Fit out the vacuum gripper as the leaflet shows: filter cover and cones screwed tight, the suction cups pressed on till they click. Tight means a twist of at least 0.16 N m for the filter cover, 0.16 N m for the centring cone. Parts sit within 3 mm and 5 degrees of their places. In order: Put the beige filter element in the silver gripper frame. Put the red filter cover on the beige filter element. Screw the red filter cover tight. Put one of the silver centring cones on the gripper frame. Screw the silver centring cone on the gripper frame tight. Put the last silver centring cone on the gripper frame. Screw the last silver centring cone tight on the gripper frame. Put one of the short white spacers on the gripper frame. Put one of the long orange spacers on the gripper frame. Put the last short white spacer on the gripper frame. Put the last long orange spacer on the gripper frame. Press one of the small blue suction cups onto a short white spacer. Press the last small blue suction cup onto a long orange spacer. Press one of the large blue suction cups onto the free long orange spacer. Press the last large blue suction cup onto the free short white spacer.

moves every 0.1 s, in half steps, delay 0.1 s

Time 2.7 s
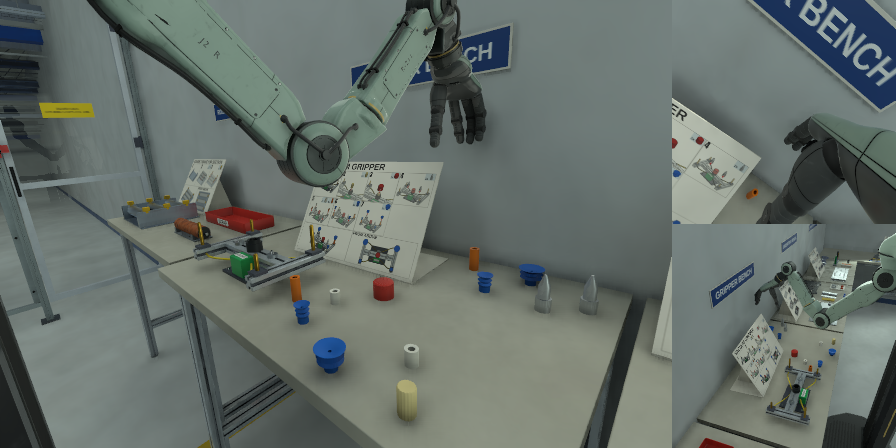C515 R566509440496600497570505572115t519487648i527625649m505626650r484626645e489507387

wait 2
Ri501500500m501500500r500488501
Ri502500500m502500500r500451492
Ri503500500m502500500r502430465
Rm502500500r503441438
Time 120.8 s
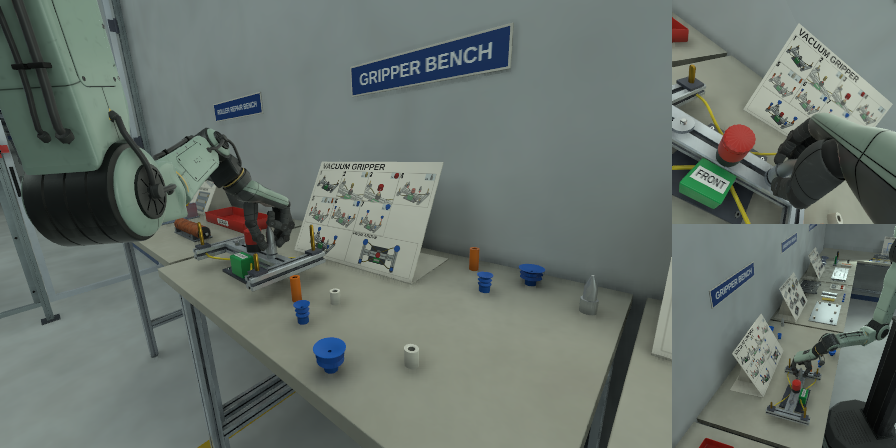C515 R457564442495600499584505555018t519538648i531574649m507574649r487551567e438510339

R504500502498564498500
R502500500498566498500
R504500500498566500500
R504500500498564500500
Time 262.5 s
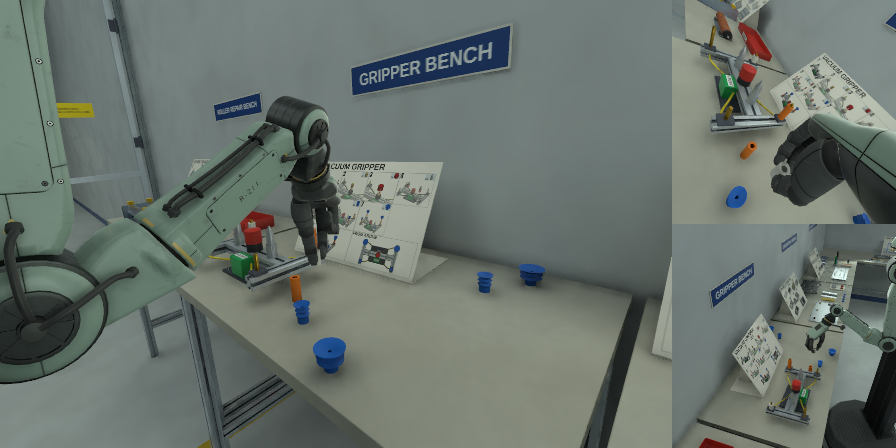C515 R481555406500600494500506600013t519541648i531572650m508571649r487552567e432532316

R414478547502468504500
R413480543500466504500
R417484541500466502500
R425494534500468502500
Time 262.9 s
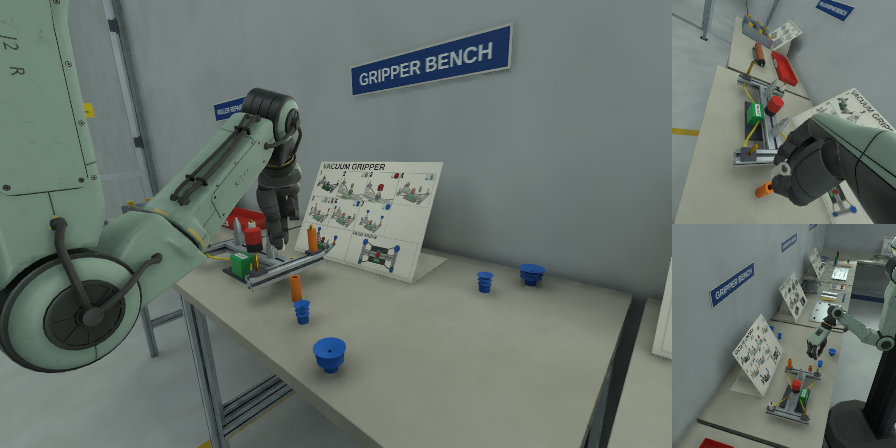C515 R464551415501600494478506597013t519540648i531572650m508571649r487552567e437533320

R450508522502474502500
R475518512502482504500
R490514505
R498506502500498502500t501509498i499494498m500496499
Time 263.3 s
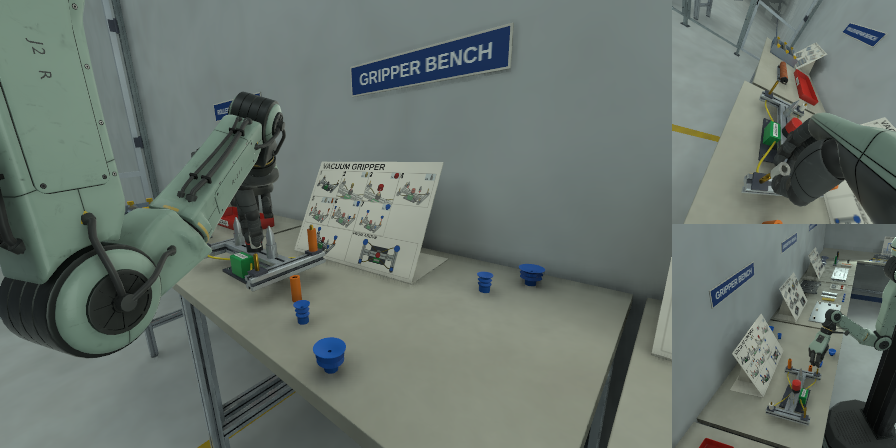C515 R454553420501600495462505592013t519540648i531572650m508571649r487552567e438533322

Rt501507498i499495498m500497499
hold
Rt501508498i499495499
R500504498
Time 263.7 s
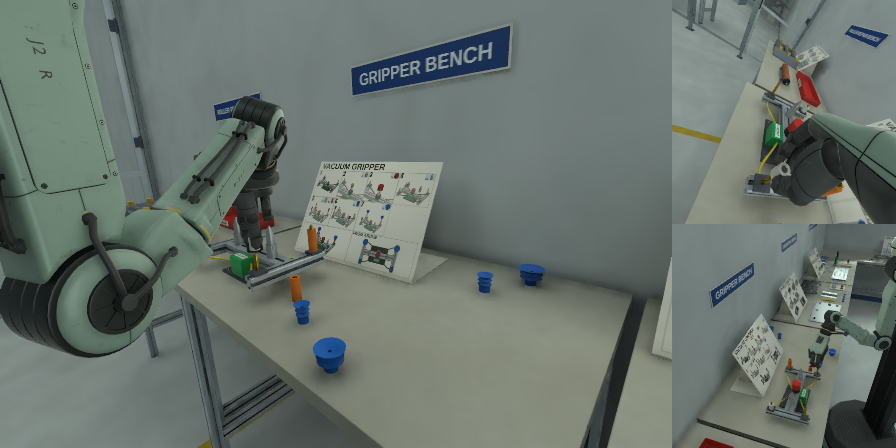C515 R454554420501600495462505592013t519540648i531572649m508572649r487552567e438533322

R500512496
R500516496
R500518496
R500526498
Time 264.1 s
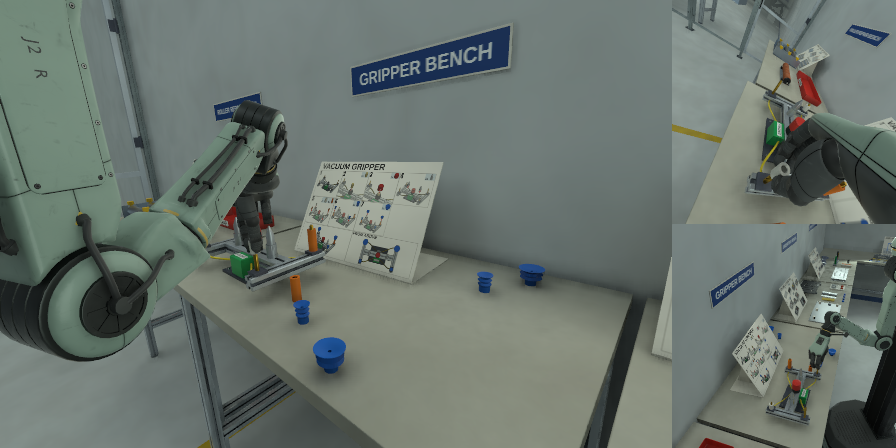C515 R453557419500600495462505592013t519540648i531572650m508572649r487552567e437533320

R502536500
R502540498t501510498i499494498m500496499
R500536498t501511497
R500522498t502511497i498492498m500495498
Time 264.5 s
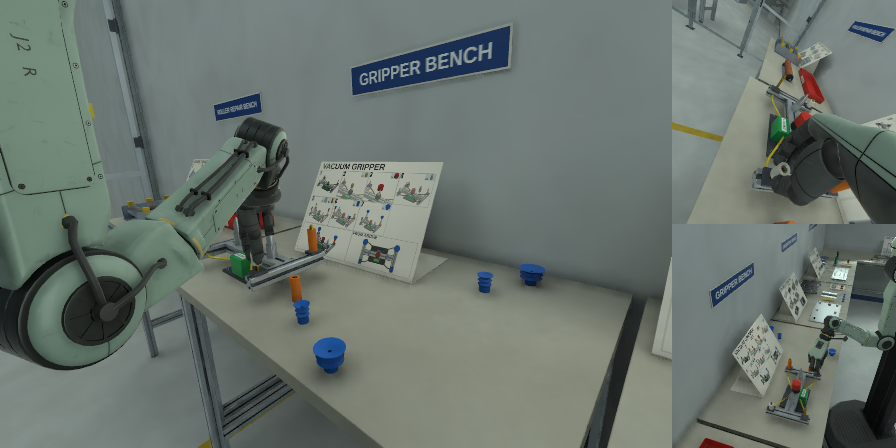C515 R454564419500600495462505592013t519541649i531572650m508572650r487552567e436532317

Ri498492497
hold
hold
Rt501506498i499496499m500497499
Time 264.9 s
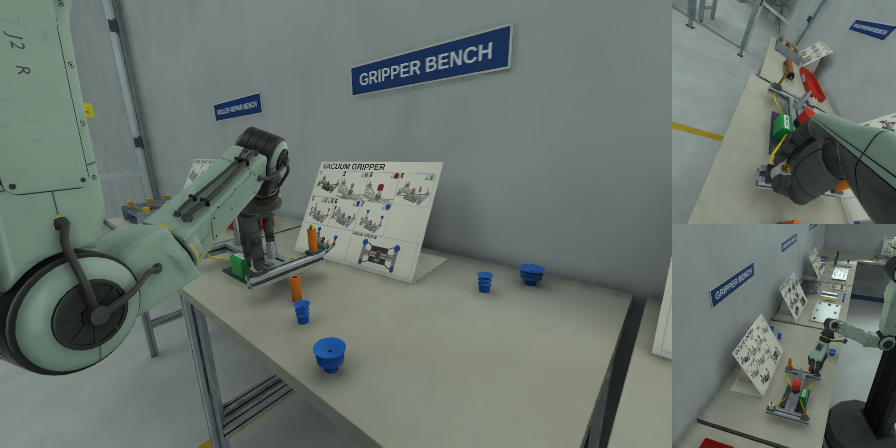C515 R454566419501600495462505592014t519540648i531573650m508572650r487552567e436532316

Rt500501500i500500501m500500501
Rt500499500i500501500m500501500
R500500500500502500500
R498502500t500499500i500501500m500501500
R498498500500502500500t500499500i500501500m500501500
R500478500500506500500t500495500i500505500m500505500r500500501
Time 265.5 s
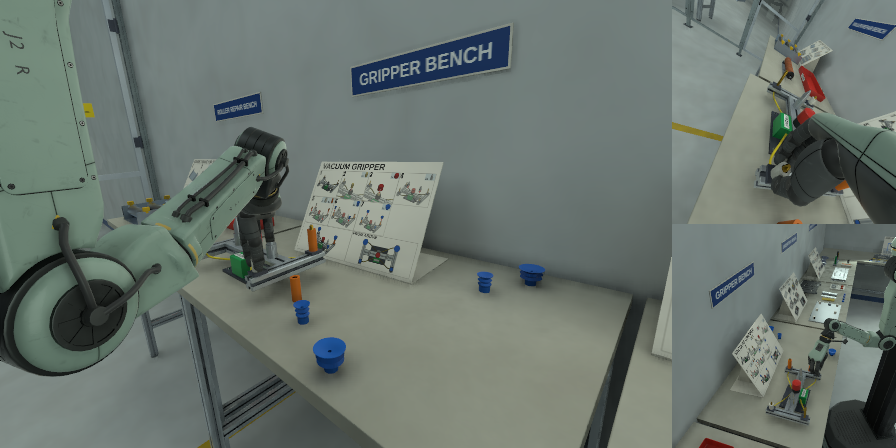C515 R453566419500600495463505593017t519539649i531575650m508574650r487552567e436532316

R502458500500514500500t500491500i500507500m500510500r500498505
R508462499500524500500t501489500i500510500m500512500r500497508
R512478499500530500500m500508500r500497508
R514492497500534498500t500495500r500499506
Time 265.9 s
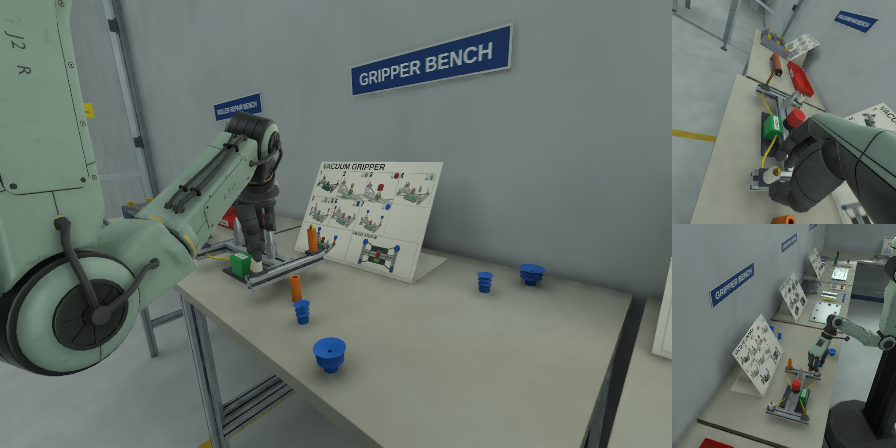C515 R455559419499600495479505598038t520528649i531585650m508586650r487549575e436532315

R516498497500536498500t500498500r500500504
R516504497502534500500
R518508499502534500500
R518508499500534500500r500500501
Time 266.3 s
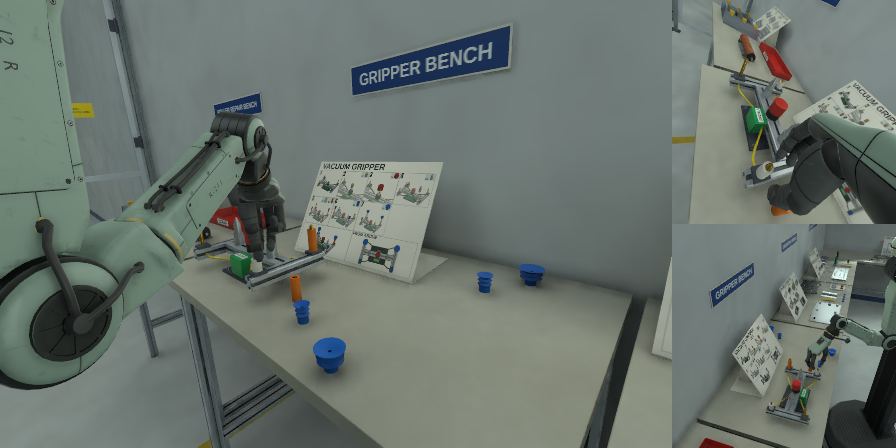C515 R460559418498600496506504600041t519526649i531586650m508587650r487549579e434532310

R516508499500534500500
R516508499500536498500
R518508497500536498500
R518508497500534500500
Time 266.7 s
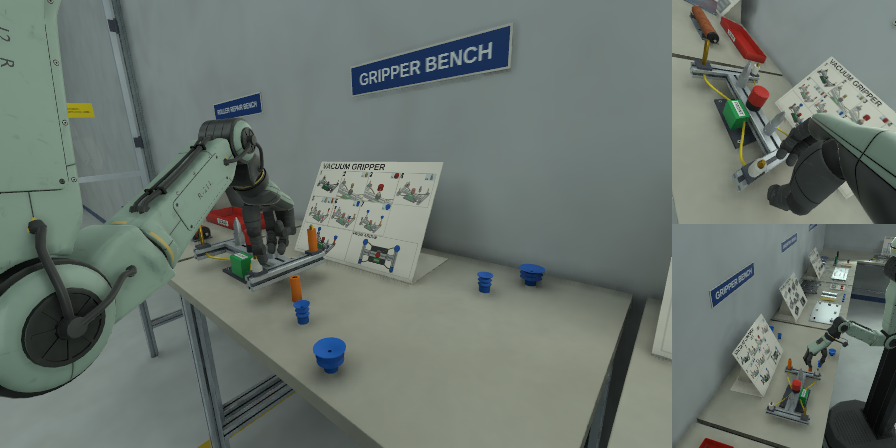C515 R464561416497600496533505594041t519526649i531586650m508587650r487549580e435531308

R518508497500534500500
R516508497500534498500
R516508497500534498500
R516508499500534500500
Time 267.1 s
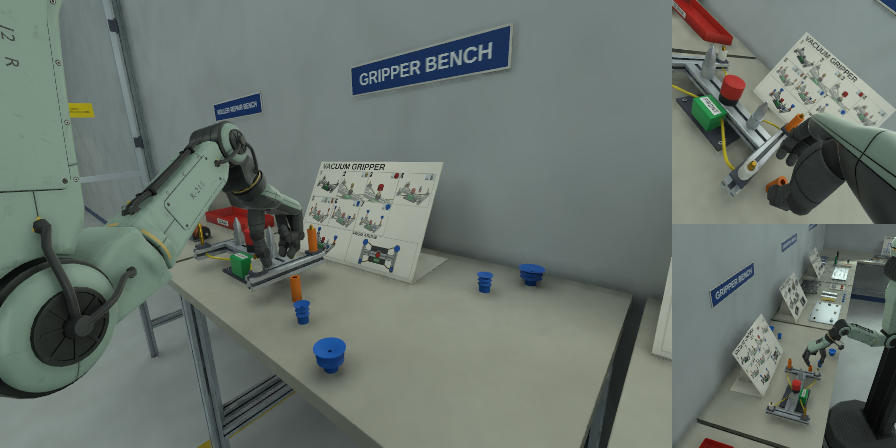C515 R468563415496600497557504582041t519526649i531586650m508587650r487549580e436531308

R518510499500534500500
R518510499500534498500
R516508497500536498500
R514506497500534500500
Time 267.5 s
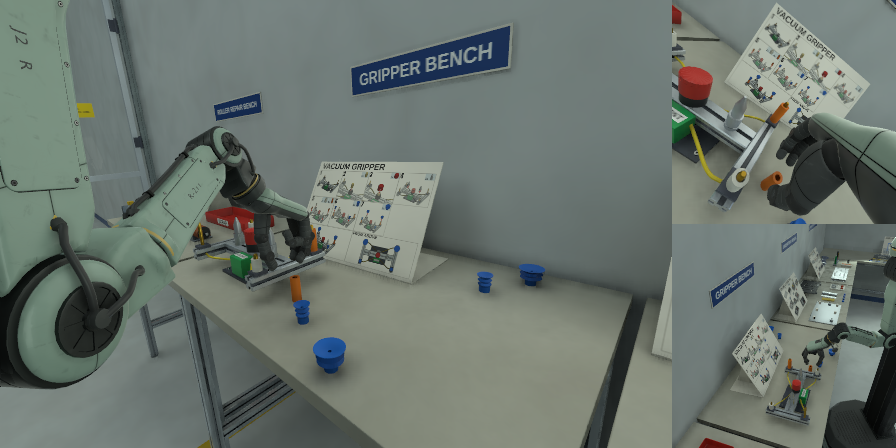C515 R471565414496600499577504563041t519526649i531586650m508587650r487549580e437532311

R516506499498534500500
R514506499498530500500
R512504501500524500500
R508502499
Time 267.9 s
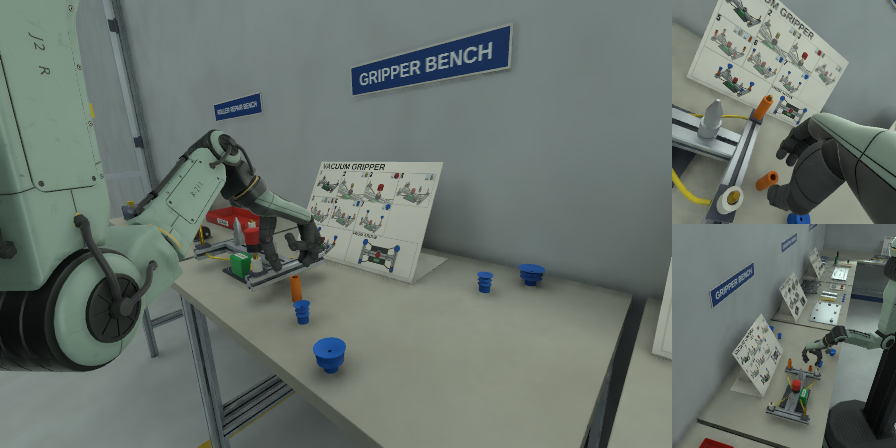C515 R474566413495600500590505544041t519526649i531586650m508587650r487549580e438532315

hold
hold
hold
R500526500
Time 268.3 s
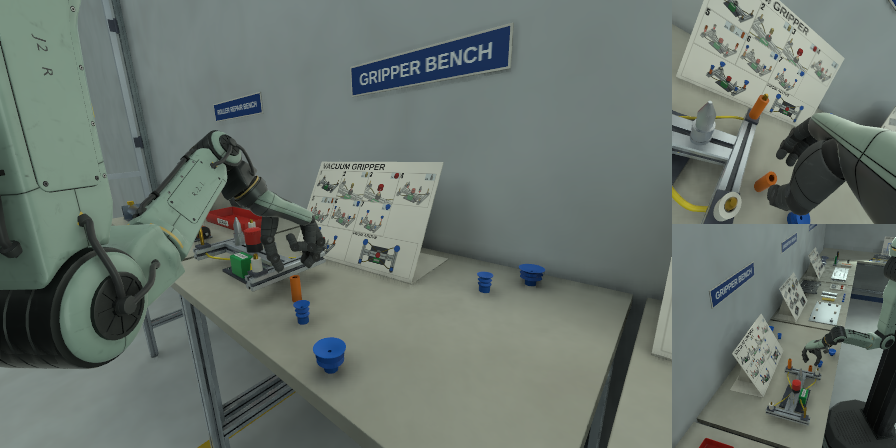C515 R474566413495600500590505543041t519526649i531586650m508587650r487549580e438532316

R500550500
R500552500500502500500
R500542498
R500526498
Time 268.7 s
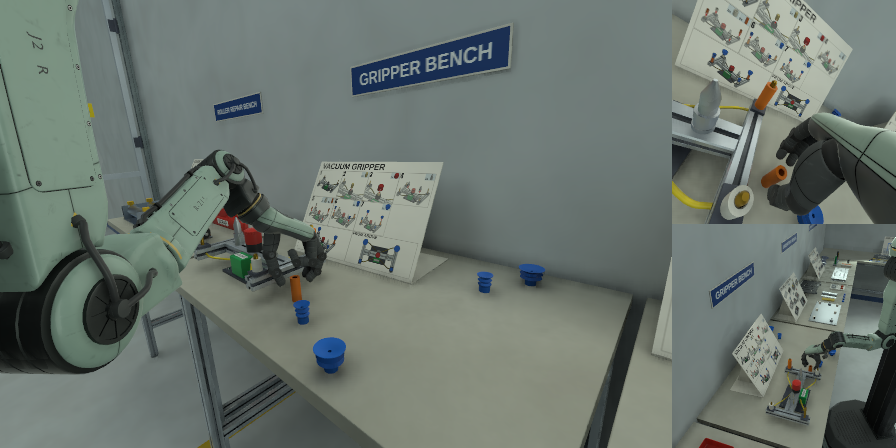C515 R474577413495600499590505542041t519526649i531586650m508587650r487549580e438532313

hold
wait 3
Rt500502500i500497500m500498500
Rt500505500i500493500m500494500
Rt500509500i500490500m500491500
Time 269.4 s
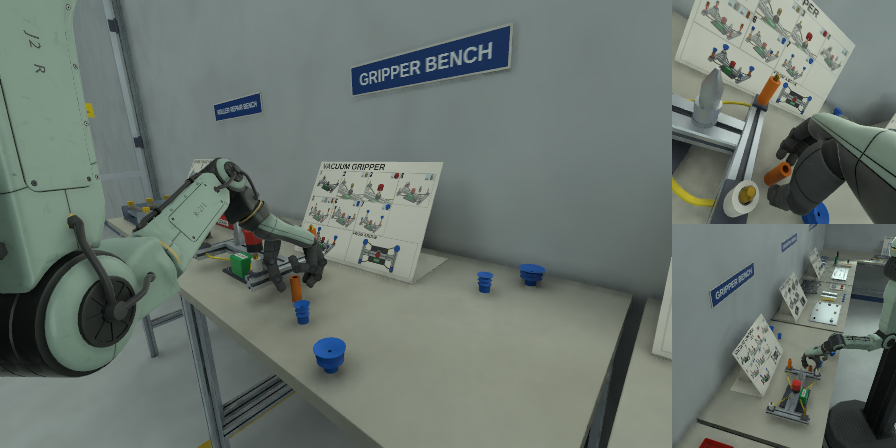C515 R474578413495600499590505543037t520528649i531583650m508584650r487549580e438532313

Rt500510500i500489500m500490500
Rt500511500i500493500m500489500
Rt500503500i500494500m500494500
Rm500496500
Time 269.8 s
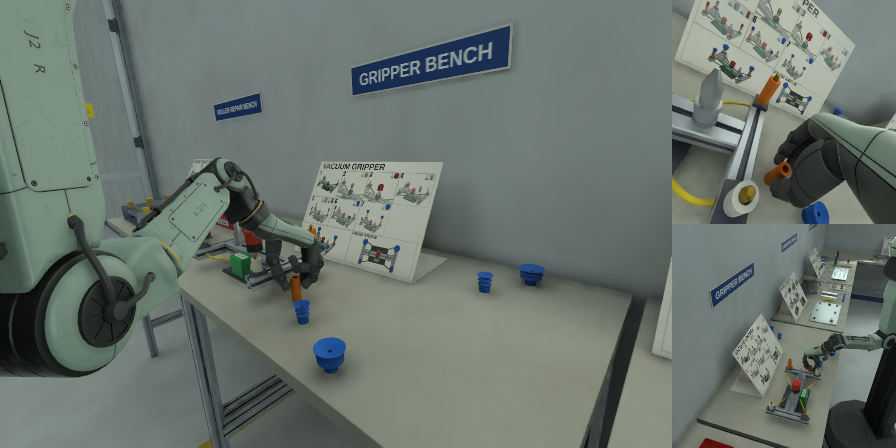C515 R474578413495600499590505543016t520538649i531573651m508573650r487549580e438532313

Rt500502499i499496499m500499499r500500499
Rt501508498i499496498m500498498r500500497
Rt501506499i499498499m500499499r500500496
R500496500t501506498m500499499
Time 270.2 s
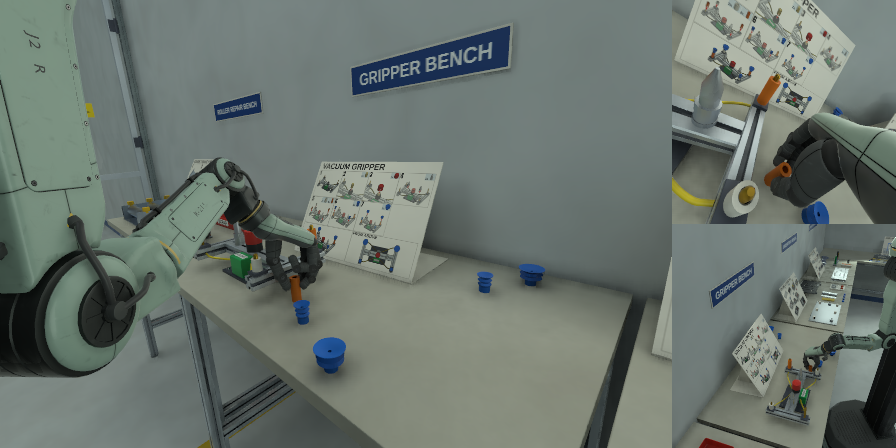C515 R474578413495600499590505543014t519538649i531571650m508571649r487549578e438532313

R500480500t501506498i499496499m500498499r500500497
R502460500t501507498i499495498r500500497
R502446502r500500497
R500444502t501508498i499494498m500496499r500501497
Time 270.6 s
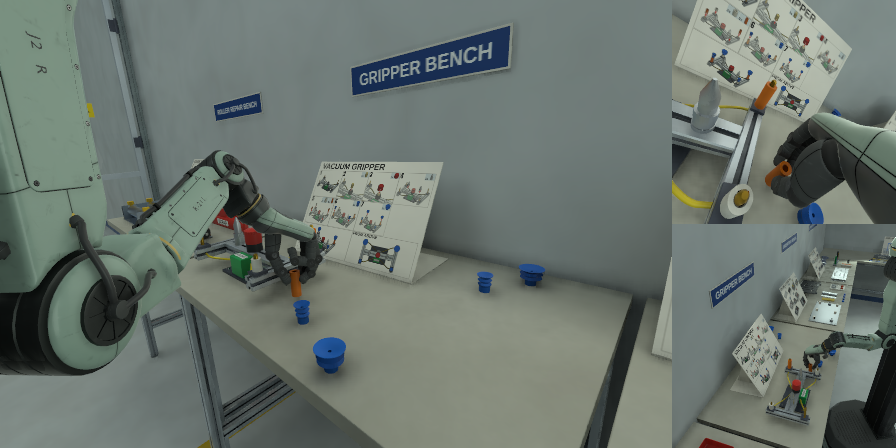C515 R475572413495600500590504543014t520539648i531572650m508572649r487549574e438532315

R500464502t501509498r500501497
Rt501510497i499493498r500501497
Rt501511497r500501497
Rm500496498
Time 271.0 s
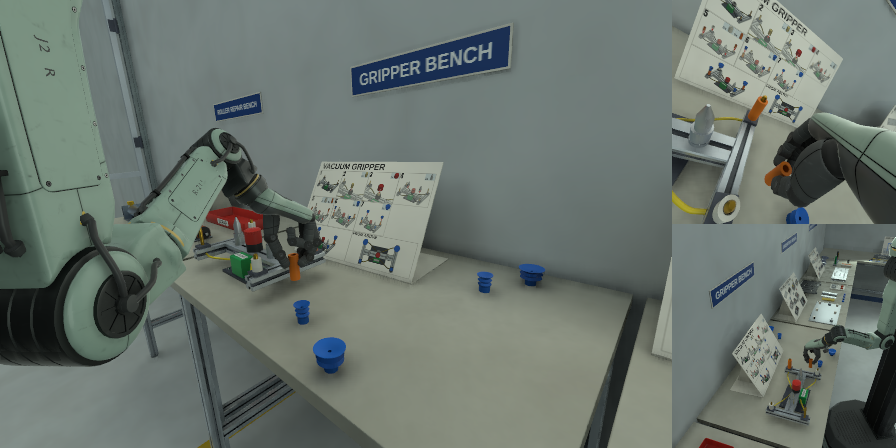C515 R475565413495600499590505543013t519539648i531571650m508571649r487550570e438532317

R498496500500498500500r500501498
R494472504500490500500r500501499
R489448511500480500500
R472438522500472500500i499493498
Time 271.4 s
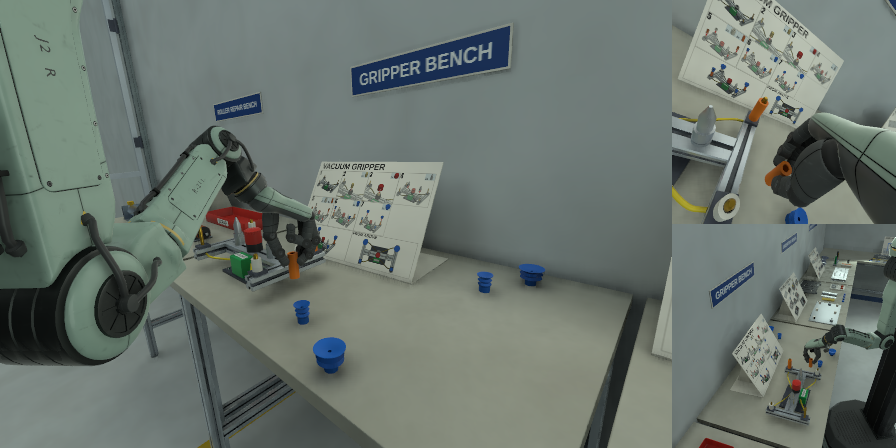C515 R474561414495600499588504547013t519539648i531571650m508571649r487551568e438532318

R453442536498466500500
R436452549498462500500
R424466558500462500500
R417474563500462502500
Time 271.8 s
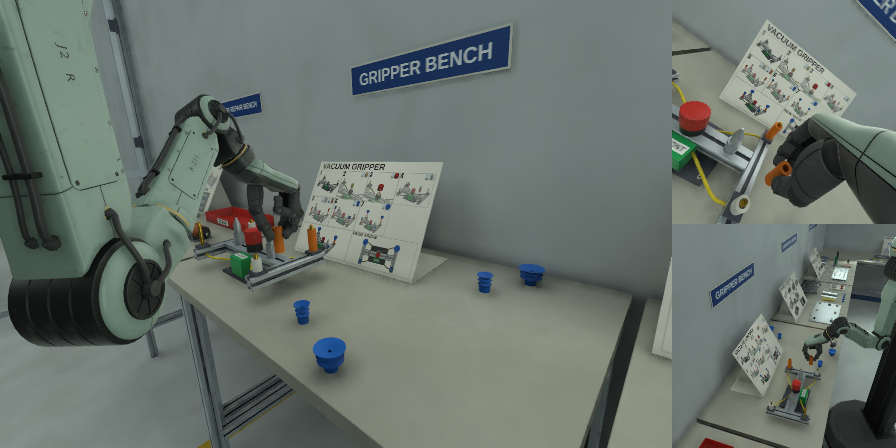C515 R463549423497600497572504569013t519539648i531571650m508571649r487551568e439533328

R415480565500462502500
R413482567500462502500
R415484569500464502500
R415484569500464502500
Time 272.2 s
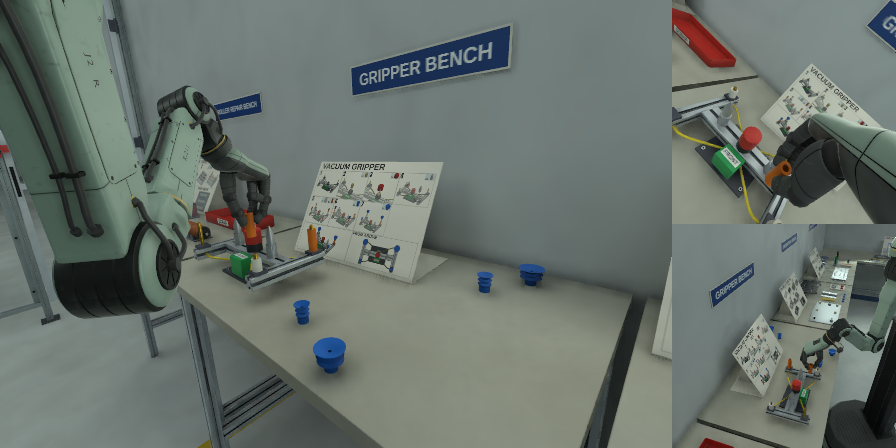C515 R444545439497600496550505587013t519539648i531571650m508571649r487551568e437531341

R415482567500464502500
R415480567502464502500
R413480567502462502500
R415482569500462502500
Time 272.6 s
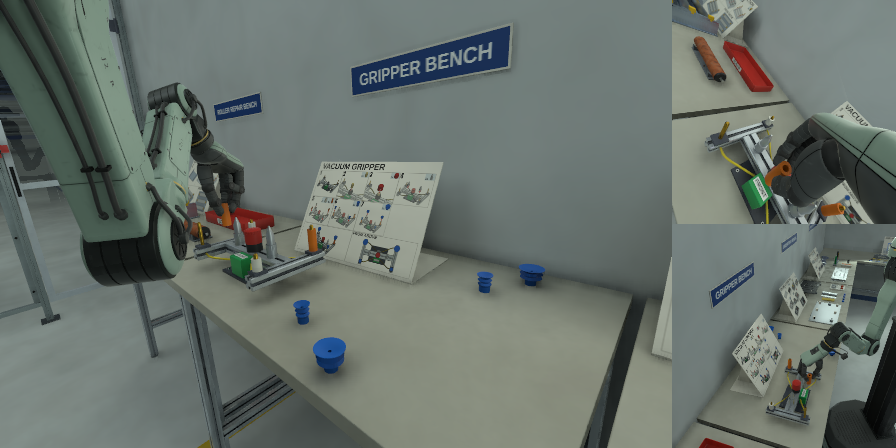C515 R425541455499600495524505597013t519539648i531571650m508571649r487551568e432527356

R419486569500464502500
R423492564502464504500
R432500556502464504500
R453514538502472502500
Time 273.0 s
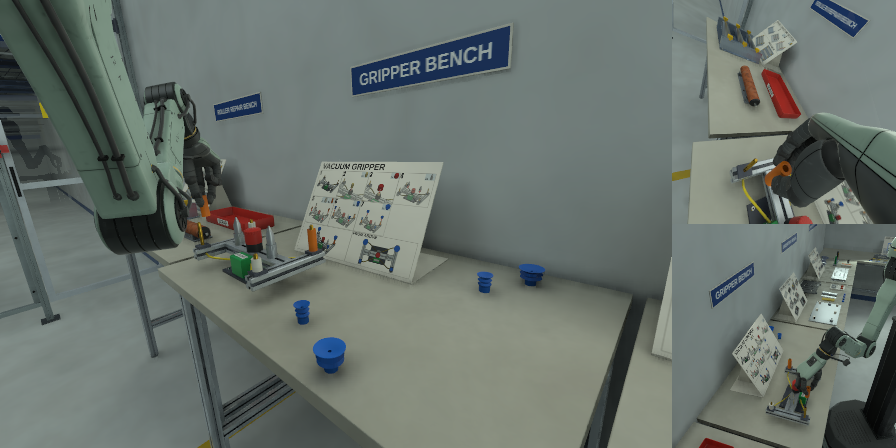C515 R405538471500600494492506599013t519539648i531571650m508571649r487551568e427521369

R473522518502480502500
R489516507
hold
R502502500500500502500t502511497i498492497m500497499
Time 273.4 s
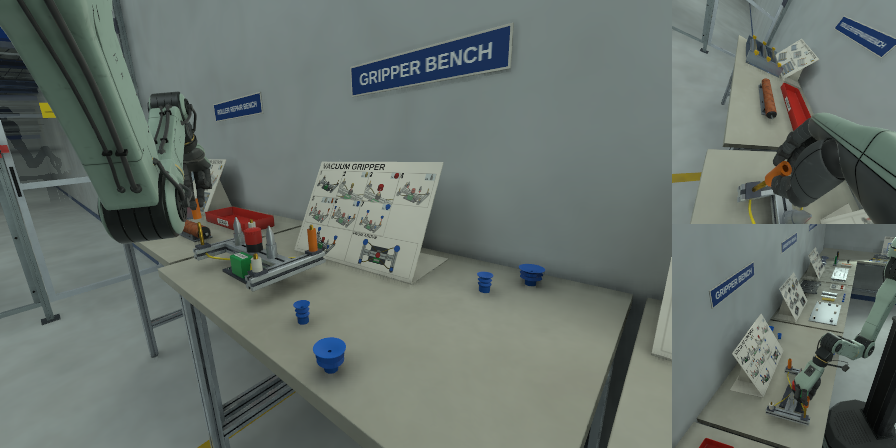C515 R401541474500600495483505598013t519539648i531571650m508571649r487551568e427521370

hold
hold
R502502498502500502500
R506504498502500504500
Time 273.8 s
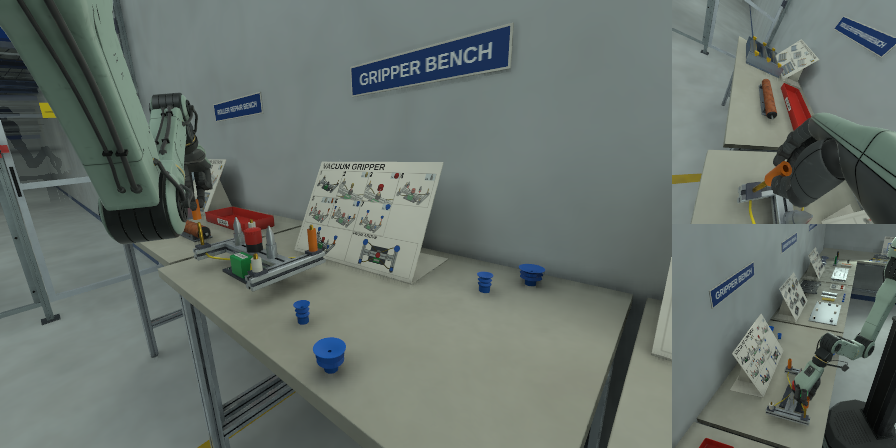C515 R401542474499600495483505598013t519539648i531571650m508571649r487551568e428521369

R508508497502500504500
R506512498502500504500
R502516498
R500520500
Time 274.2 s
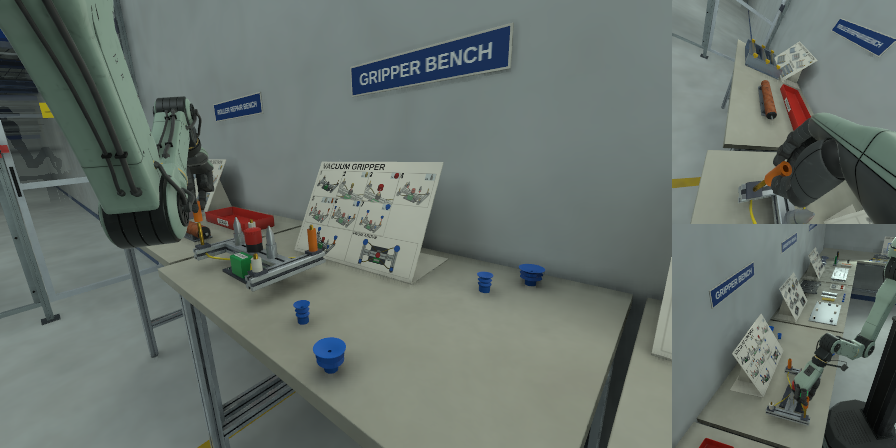C515 R402544474497600497482503598013t519539648i531571650m508571649r487551568e429523367

R500528500
R500536498
R502546498
R502552500
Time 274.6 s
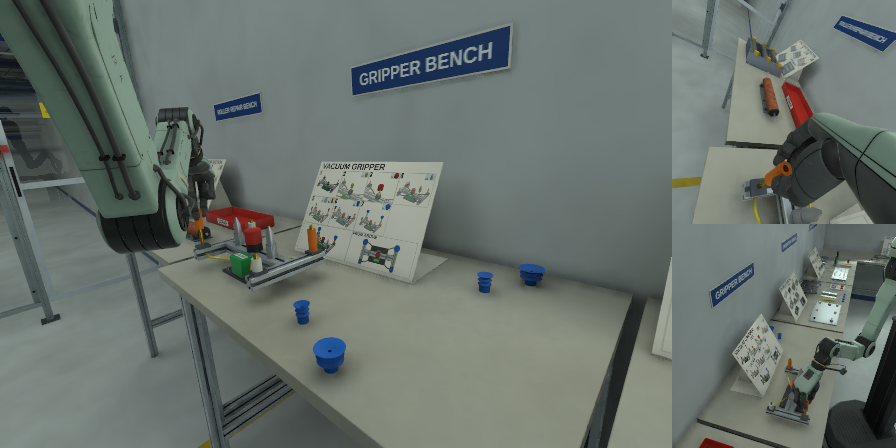C515 R402551473497600496482503598013t519539648i531571650m508571649r487551568e430524364

R500550500
R500542500
R500524500
hold
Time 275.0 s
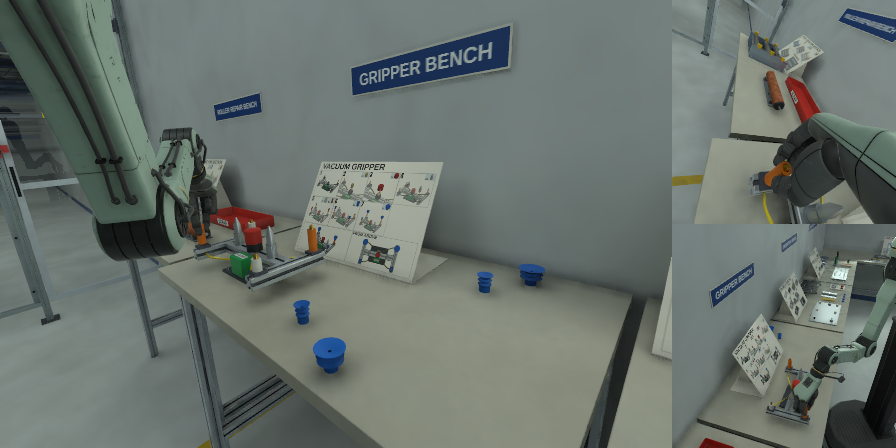C515 R402561474497600497482503598013t519539648i531571650m508571649r487551568e430525362

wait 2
Rt501506499i499496499m500499500
Rt500501500i500501500m500500501
Rt500499500m500501500
R502504500500502500500
R502502500t500499500i500501500m500501500
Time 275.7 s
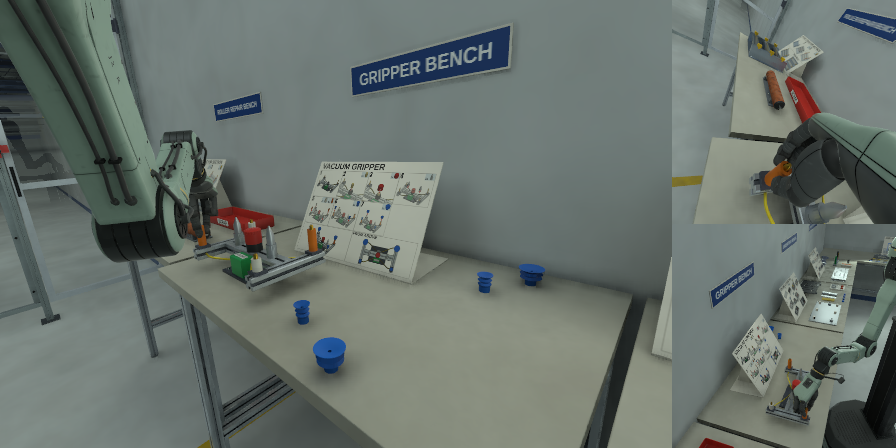C515 R402561474497600497483502598015t519538648i531573650m508572650r487551568e430525361

R500496498t500499500m500502500
R500470498t500495500i500505500m500506500r500500501
R504444498t500491500i500511499m500510500r500498506
R525428492500502500500t500489500i499514499m500512500r500499506
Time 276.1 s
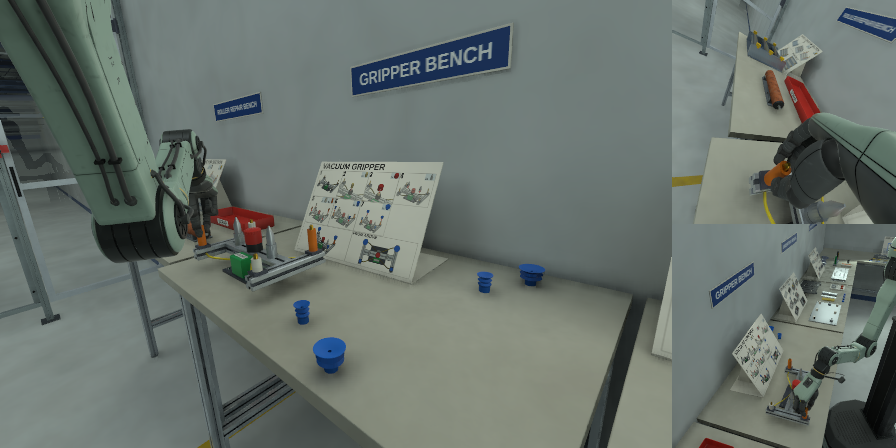C515 R403555473496600497483502599026t519533648i531578650m508578649r487551569e430525362

R553426484498508500500t500488500i499512500m500512500r500499507
R578446474498514500500m500509500r500499506
R598472466498518500500t500496500r500498505
R606494465498520498500r500499503
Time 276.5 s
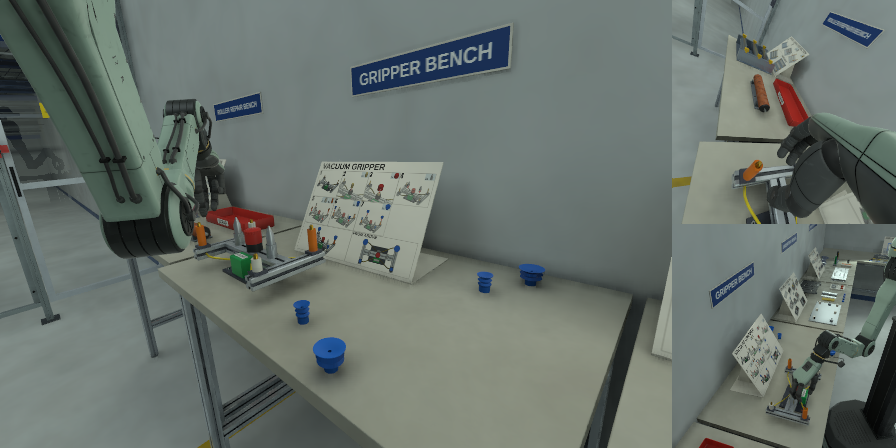C515 R416543469496600497491502600049t519522648i530590650m508590650r487549577e434526361

R606502469498520498500
R604506469498520498500r500500501
R604510465498520498500
R603508463498520498500
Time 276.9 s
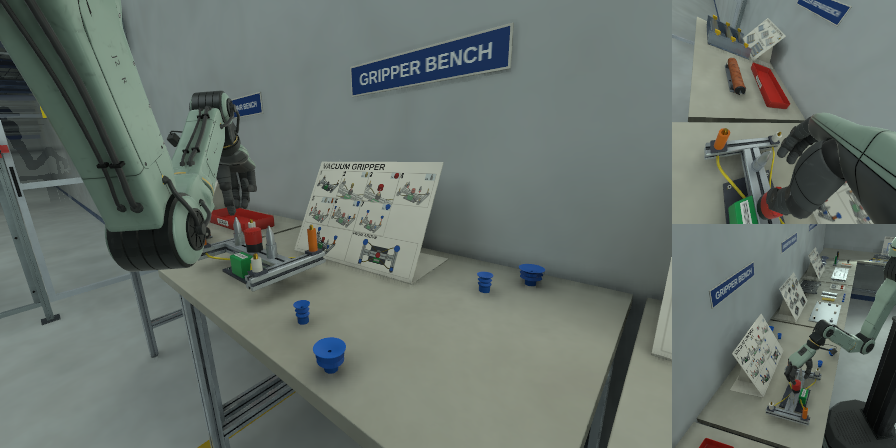C515 R439544461495600497506503600050t519522648i530590650m508591650r487548579e440528353

R603504461500520498500
R603504461500520498500
R604504465498520498500
R604502465498520498500
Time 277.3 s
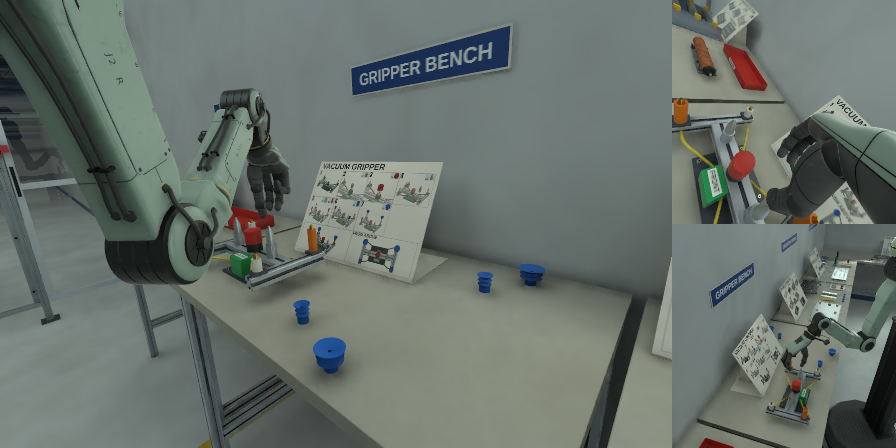C515 R462545452495600498521503598050t519522648i530590650m508591650r487548580e445530348

R604502465498520498500
R602504466498520498500
R602506466500520498500
R602506466500520496500
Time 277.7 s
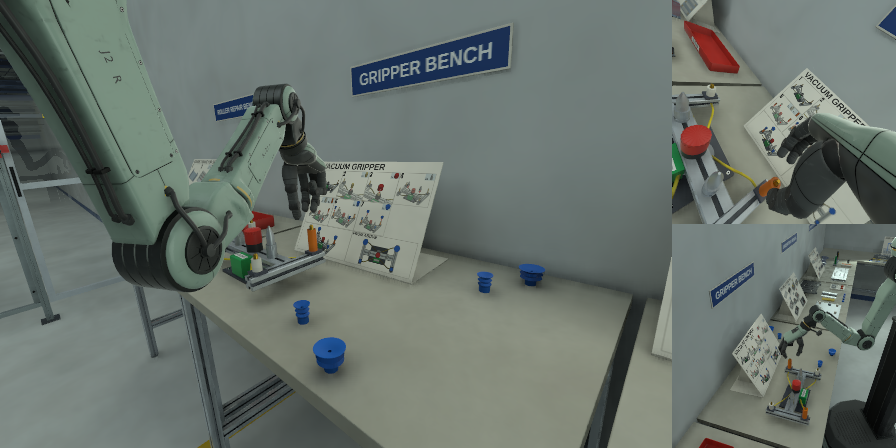C515 R485545444495600498536504593050t519522648i530590650m508591650r487548580e449530345

R602506466498520496500
R601506464498520498500
R601506464500520498500
R602506466500520498500
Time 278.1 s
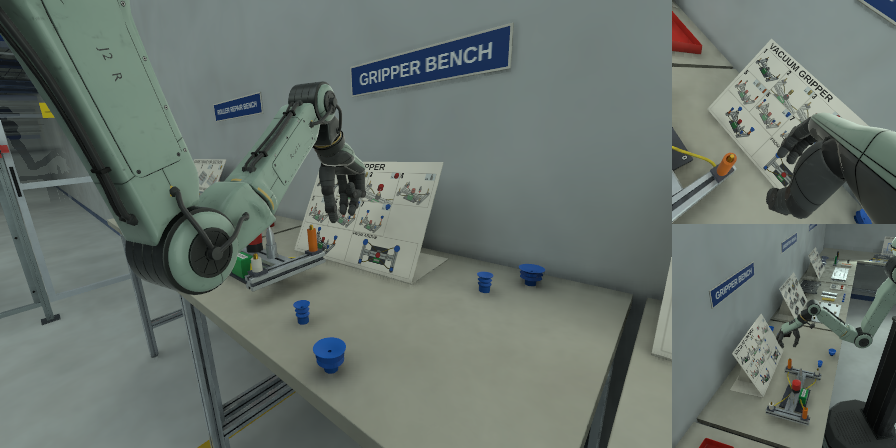C515 R508547436495600498549504587050t519522648i530590650m508591650r487548580e454529344

R602508468498520498500
R602508468498518498500
R602508468500518498500
R602506468500520498500
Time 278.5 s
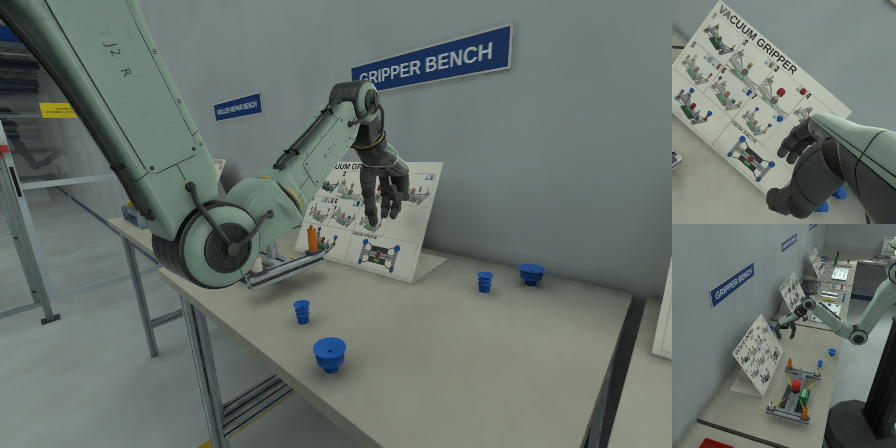C515 R530548428495600498561505579050t519522648i530590650m508591650r487548580e462528346

R602506468498520498500
R602506468498520498500
R602510468500520498500
R600520466500520498500
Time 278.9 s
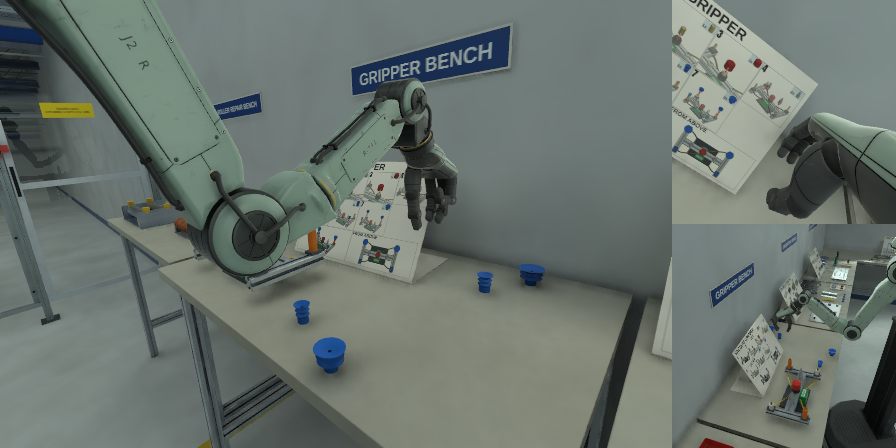C515 R553550420494600498573505569050t519522648i530590650m508591650r487548580e472524348

R596530466500520498500
R584550471500516496500
R568568476500512496500
R543576486500508498500
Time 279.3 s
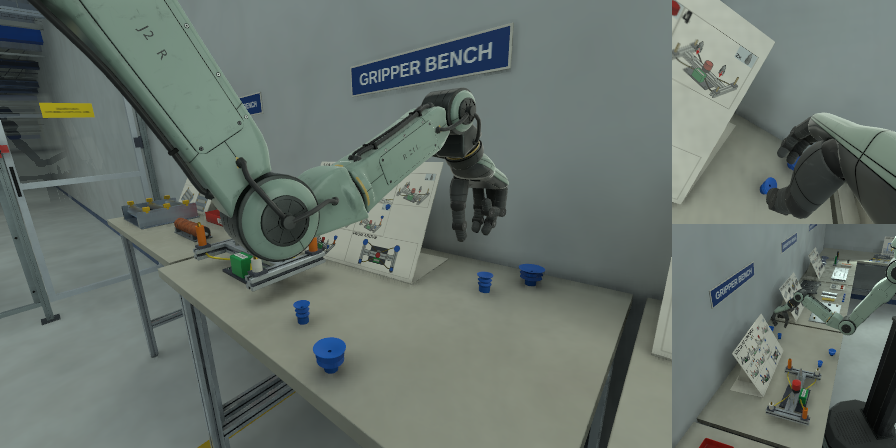C515 R573559412494600499581505559050t519522648i530590650m508591650r487548580e479521348

R520570494500504498500
R504544500500502496500
hold
hold
